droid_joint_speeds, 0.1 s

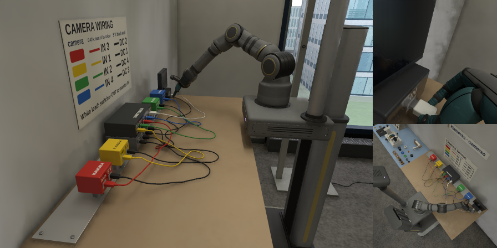R joints 51 62 25 83 60 -33 -22, 553 -367 37, 50 -6 -86, 2 -100 9, 8, tips 14 24 104, 13 52 105, 5 37 52. Torso joints 594. Base. Camera 291 1075 495, 12 -91 -41, -99 -13 1

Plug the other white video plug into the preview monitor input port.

[-0.08, 0.05, 0.00, -0.09, 0.19, -0.13, -0.08, 1.00, 0.000, 0.021, -0.014, 0.004, -0.027, -0.012, 0.000, 0.000, 0.000, 0.000, 0.000, 0.000, 0.00]
